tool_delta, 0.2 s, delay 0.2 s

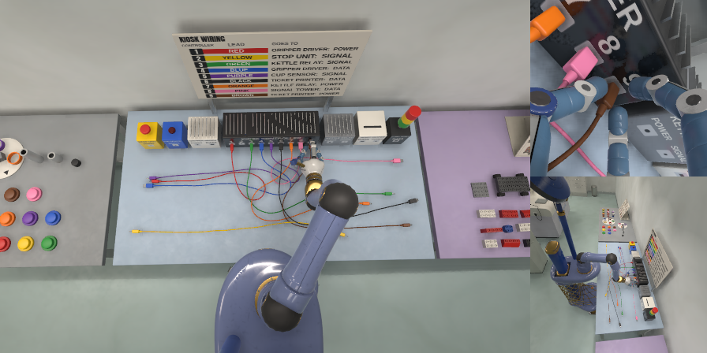R 178 1199 440, 1 38 93, 88 -44 17, 22, tips 0 -19 147, 16 9 147, -17 9 147. Base. Camera 1264, 0 97 26, 100 0 0

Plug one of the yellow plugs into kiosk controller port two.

R491508434474480515510t500496499i505503500m496502500 B500500500
